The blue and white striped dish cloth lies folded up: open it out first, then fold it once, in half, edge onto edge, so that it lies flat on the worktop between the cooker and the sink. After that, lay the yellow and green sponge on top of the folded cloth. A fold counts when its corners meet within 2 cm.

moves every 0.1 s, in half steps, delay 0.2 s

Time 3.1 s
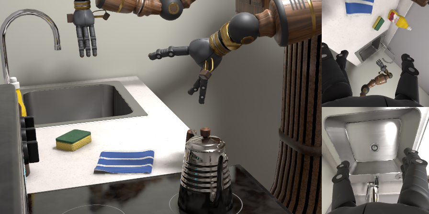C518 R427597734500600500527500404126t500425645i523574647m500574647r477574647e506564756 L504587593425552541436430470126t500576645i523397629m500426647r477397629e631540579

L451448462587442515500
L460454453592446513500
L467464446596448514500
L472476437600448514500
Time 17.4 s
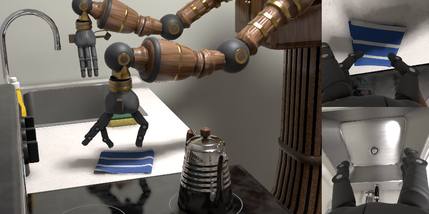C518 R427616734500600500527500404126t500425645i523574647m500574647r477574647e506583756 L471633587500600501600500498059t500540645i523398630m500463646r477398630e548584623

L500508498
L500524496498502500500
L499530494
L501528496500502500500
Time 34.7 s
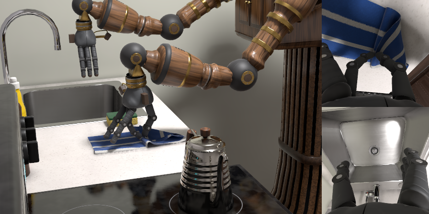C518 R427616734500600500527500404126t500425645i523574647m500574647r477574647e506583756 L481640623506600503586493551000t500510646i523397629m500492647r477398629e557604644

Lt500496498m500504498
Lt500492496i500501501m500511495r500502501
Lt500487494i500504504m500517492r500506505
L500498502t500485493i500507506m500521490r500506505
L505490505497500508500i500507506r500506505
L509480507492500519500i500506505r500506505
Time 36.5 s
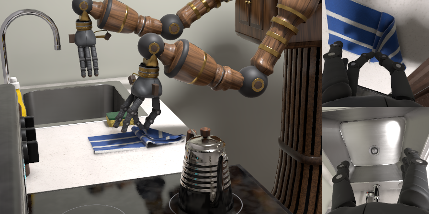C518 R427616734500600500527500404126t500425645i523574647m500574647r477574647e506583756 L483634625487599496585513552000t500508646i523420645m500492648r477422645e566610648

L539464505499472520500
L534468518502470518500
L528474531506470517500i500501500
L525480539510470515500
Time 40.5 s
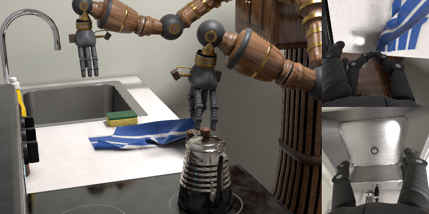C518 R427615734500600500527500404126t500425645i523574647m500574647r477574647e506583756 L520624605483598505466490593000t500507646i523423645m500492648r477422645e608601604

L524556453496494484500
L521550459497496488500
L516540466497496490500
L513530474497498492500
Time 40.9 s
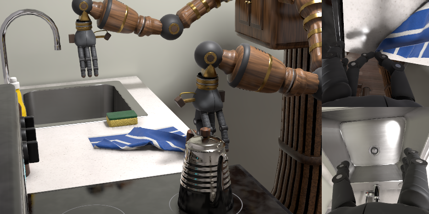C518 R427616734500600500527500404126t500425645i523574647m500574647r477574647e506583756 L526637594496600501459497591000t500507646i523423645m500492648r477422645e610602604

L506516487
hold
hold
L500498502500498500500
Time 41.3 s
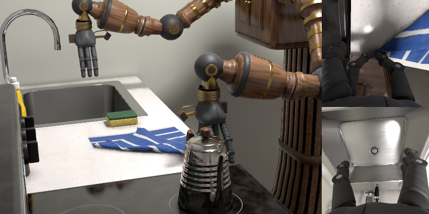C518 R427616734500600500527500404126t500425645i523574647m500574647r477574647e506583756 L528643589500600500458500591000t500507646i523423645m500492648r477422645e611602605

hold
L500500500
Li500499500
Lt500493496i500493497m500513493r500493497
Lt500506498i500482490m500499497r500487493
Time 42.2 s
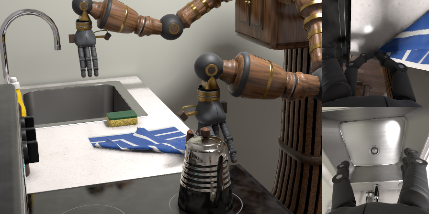C518 R427616734500600500527500404126t500425645i523574647m500574647r477574647e506583756 L528643590500600499457500590008t500513645i523407636m500488646r477409637e611602605

Lm500499500r500495496
Lr500496497
hold
hold
hold
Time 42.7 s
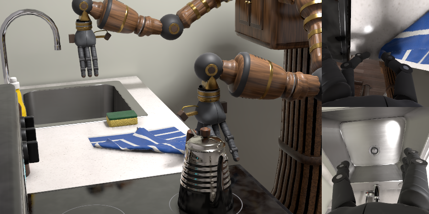C518 R427616734500600500527500404126t500425645i523574647m500574647r477574647e506583756 L528643590500600499457500590024t500522645i523397629m500480646r477398630e611602605

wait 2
L500498500
L500492500
L502484500
L502476500
L500470500
L500468500
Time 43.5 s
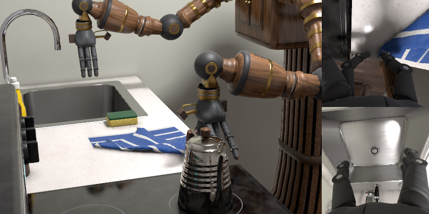C518 R427616734500600500527500404126t500425645i523574647m500574647r477574647e506583756 L528641590500600500457500590024t500522645i523397629m500480646r477398629e611602604

L500470500
L500482500
hold
hold
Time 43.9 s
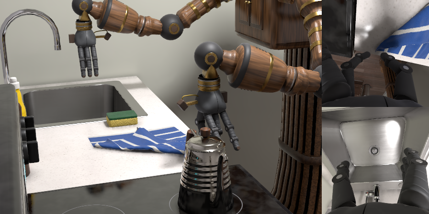C518 R427616734500600500527500404126t500425645i523574647m500574647r477574647e506583756 L528634589500600499457501590024t500522645i523397629m500480646r477398629e610599601

L479490523501504508500t500502500m500498500
L453480546500508518500
L433476563501510522500
L423478574501512522500
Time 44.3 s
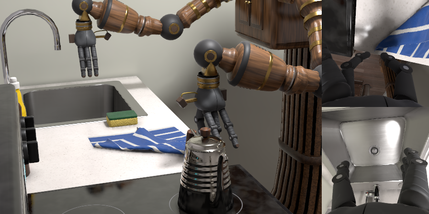C518 R427615734500600500527500404126t500425645i523574647m500574647r477574647e506583756 L526633591498600500458499591025t500522645i523397629m500480646r477398629e609600602

L417486579500512518500
L415494579500512514500
L415498579493512509500
L417500579489510505500
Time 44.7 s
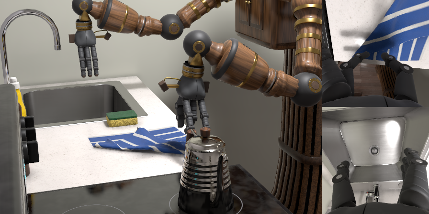C518 R427616734500600500527500404126t500425645i523574647m500574647r477574647e506583756 L510629607482598501467493594028t500524645i523397629m500478646r477398629e596609617

L423504574488510501500
L428510569491510495500
L435514561497508490500
L444518549500508488500
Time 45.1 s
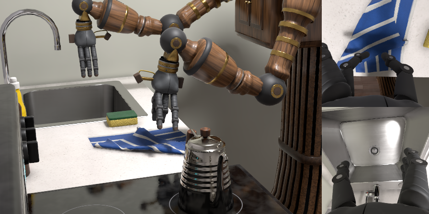C518 R427616734500600500527500404126t500425645i523574647m500574647r477574647e506583756 L491629624478598497475497597028t500524645i523397629m500478646r477398629e576614644

L454518538502506488500
L466514531503504490500
L480506519501504494500
hold
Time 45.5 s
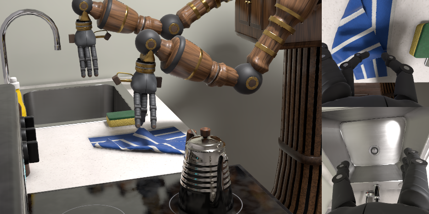C518 R427616734500600500527500404126t500425645i523574647m500574647r477574647e506583756 L478633635487599498481500598028t500524645i523397629m500478646r477398629e562609657

hold
hold
hold
hold
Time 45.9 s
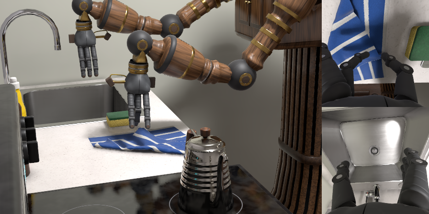C518 R427616734500600500527500404126t500425645i523574647m500574647r477574647e506583756 L476634638490599498483500598028t500524645i523397629m500478646r477398629e559607659

L500510498501486496500
L500520496503472492500
L500524496503468492500
L500524496503470492500
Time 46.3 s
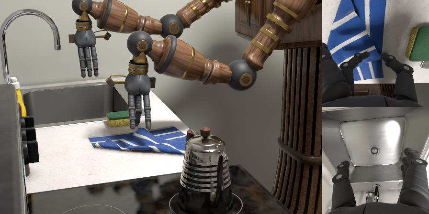C518 R427616734500600500527500404126t500425645i523574647m500574647r477574647e506583756 L476635637491600498478500598028t500524645i523397629m500478646r477398629e559607658

L500526498503480492500
L500526500501492494500
L502518500501498496500
hold
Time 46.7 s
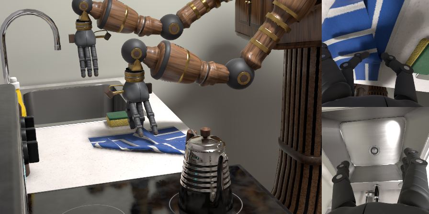C518 R427616734500600500527500404126t500425645i523574647m500574647r477574647e506583756 L476641637498600500459500591028t500524645i523397629m500478646r477398629e557606657

hold
hold
hold
L500500500494500499500t500496500m500503500
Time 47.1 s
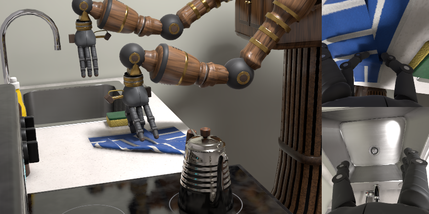C518 R427616734500600500527500404126t500425645i523574647m500574647r477574647e506583756 L476643636500600500458500591028t500524645i523397629m500478646r477398629e557605656

L502500498492500497500m500504500
L503500496494500497500t500496500
L503500494t500496500m500504500
L503500494t500496500m500504500
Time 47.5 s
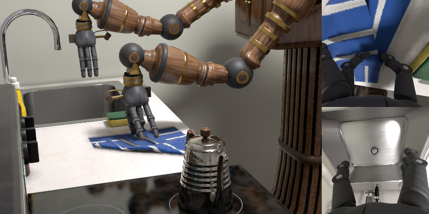C518 R427616734500600500527500404126t500425645i523574647m500574647r477574647e506583756 L476643636502600497458504591023t500521645i523397629m500481646r477398629e556605658

L503500492t500496500m500504500
L503500494t500496500m500504500
L503500494t500496500m500504500
L505500493t500496500m500504500
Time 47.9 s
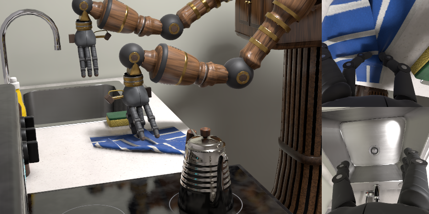C518 R427616734500600500527500404126t500425645i523574647m500574647r477574647e506583756 L477643635502600496458505591015t500517645i523397629m500485646r477398629e556605657

Lt500496500m500504500
L502500498t500496500m500504500
Lt500496500m500504500
Lt500496500m500504500
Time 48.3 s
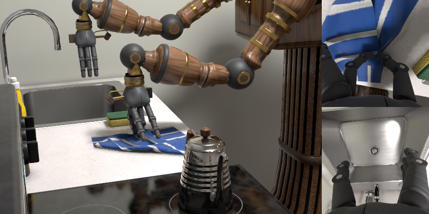C518 R427616734500600500527500404126t500425645i523574647m500574647r477574647e506583756 L477643634502600496458505590006t500513645i523397629m500489646r477398629e557606656

Lt500496500m500504500
Lt500496500m500505500
Lt500495500m500505500
Lt500495500m500506499
Lt500498500
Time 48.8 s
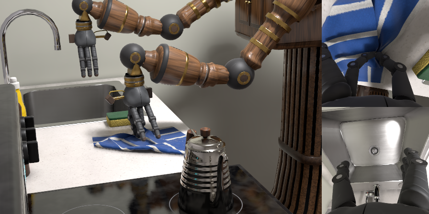C518 R427616734500600500527500404126t500425645i523574647m500574647r477574647e506583756 L477643633502600496458505591000t500509645i523397629m500493648r477398629e557605656

L502500500t500494497i500502502m500510495r500501501
L501490496500500504500t500489495i500506505m500517492r500506505
L501480494499500506500t500487494m500521490
L499472494497500508500t500487494i500506505r500506505
L499472494497500508500i500506505m500520490r500506505
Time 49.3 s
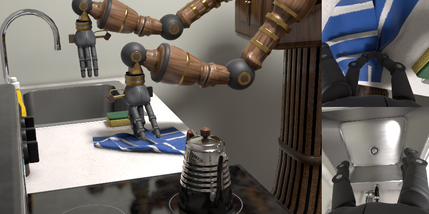C518 R427616734500600500527500404126t500425645i523574647m500574647r477574647e506583756 L477642633500600496458504590000t500509646i523400632m500493648r477400632e557606656

L501482496499500506500i500506505r500506505
Li500507505r500507505
hold
hold
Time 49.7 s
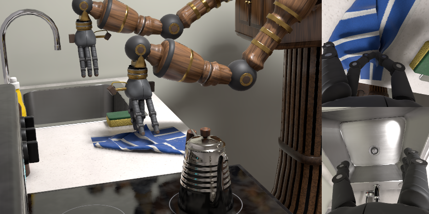C518 R427616734500600500527500404126t500425645i523574647m500574647r477574647e506583756 L477637632495600494457503590000t500507645i523407637m500496647r477407637e559607656

Li500504502r500504502
Lt500494497m500510495
Li500502501r500501500
Lt500493497i500501500m500511494r500501500
Lt500493497i500503501r500503501
Lt500498499m500505498
Li500498499m500505498r500497499
Li500494497r500494497
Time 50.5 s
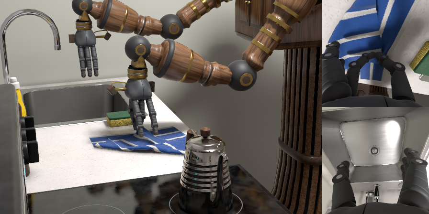C518 R427616734500600500527500404126t500425645i523574647m500574647r477574647e506583756 L477637632495600494457503590000t500507645i523416642m500494647r477416642e559607656

Lt500497498i500493496r500494496
Lt500497498r500496497
Lm500506497
Lt500498498m500505497
L498498502502500500500t500504500i500496497m500498499r500496497
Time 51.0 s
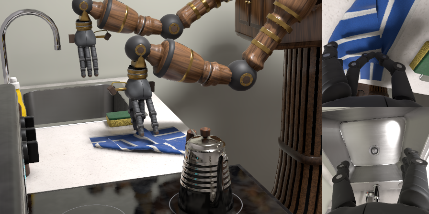C518 R427616734500600500527500404126t500425645i523574647m500574647r477574647e506583756 L477637632495600494457503590000t500508645i523410639m500494647r477411639e559607656

L497498506t500513500i500491494m500487500r500492494
L495500509502500498500t500519500i500490492m500481500r500489492
L495500509504500498500t500516500i500492493
L495498509504500500500r500495496
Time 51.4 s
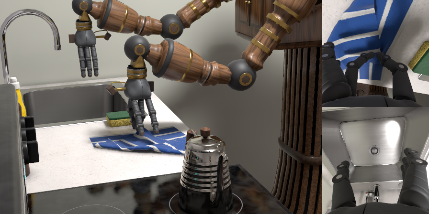C518 R427616734500600500527500404126t500425645i523574647m500574647r477574647e506583756 L477637633496600495457502590008t500514645i523403634m500488647r477405634e558606656

L495498509504500500500t500504500i500498498
L495498509504500500500m500499500
L497500508504500500500i500498498
Li500495496
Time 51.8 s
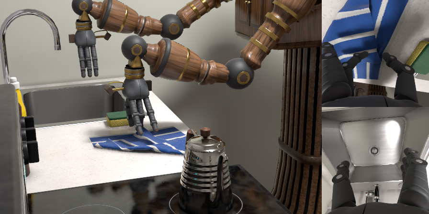C518 R427616734500600500527500404126t500425645i523574647m500574647r477574647e506583756 L475637635497600498458500591034t500526645i523402633m500475647r477398629e557605656

Lt500499500m500501500
hold
hold
L508498501498512502500i500498498
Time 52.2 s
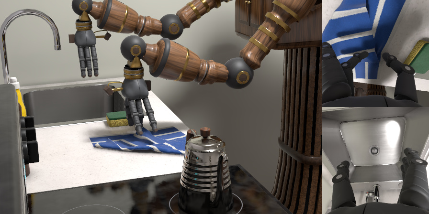C518 R427616734500600500527500404126t500425645i523574647m500574647r477574647e506583756 L475637635497600500458499591033t500526645i523400631m500476647r477397629e556605656

L517498504499524506500
L521498507499528508500
L521496505499528506500i500498498
L519498506499530506500i500497497
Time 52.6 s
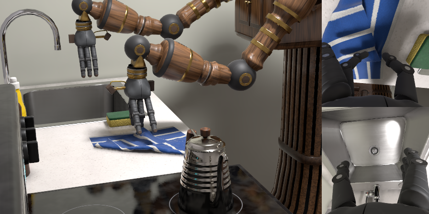C518 R427616734500600500527500404126t500425645i523574647m500574647r477574647e506583756 L477637636494600499468499595032t500526645i523399631m500476647r477397629e558607657

L519498506499530506500
L519498506501528506500
L519498506501528506500
L521500503499530506500
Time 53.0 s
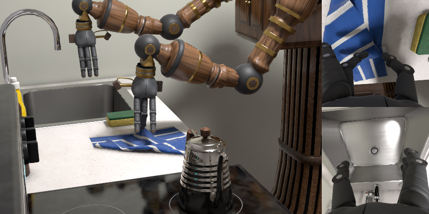C518 R427616734500600500527500404126t500425645i523574647m500574647r477574647e506583756 L481637637489599500490498600032t500526645i523399631m500476647r477397629e564610658

L519504504499528504500
L512516502501518496500
L504530501504508487500
L500530500502502488500
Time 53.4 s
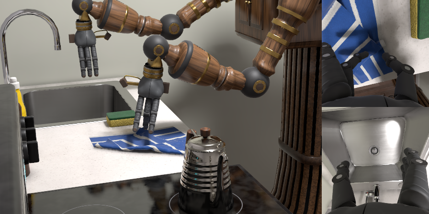C518 R427615734500600500527500404126t500425645i523574647m500574647r477574647e506583756 L485637638486599503512499599032t500526645i523399631m500476647r477397629e569613658

L500522500501500492500
L500510502
hold
hold
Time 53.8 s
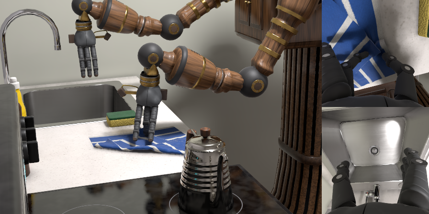C518 R427616734500600500527500404126t500425645i523574647m500574647r477574647e506583756 L485643638494600505513496599032t500526645i523399631m500476647r477397629e568612657

L500502500
Lt500496500i500498498m500504500
L500500498m500505500
L500500496t500496500
L499502494t500496500m500505500
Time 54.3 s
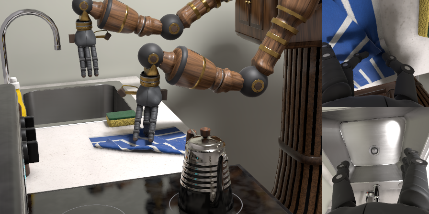C518 R427616734500600500527500404126t500425645i523574647m500574647r477574647e506583756 L485643638493600505513496599031t500525645i523399631m500477646r477397629e568612657

L499500494t500496500m500504500
L499500494t500496500m500504500
L499500494t500496500m500504500
L499500494t500496500m500504500
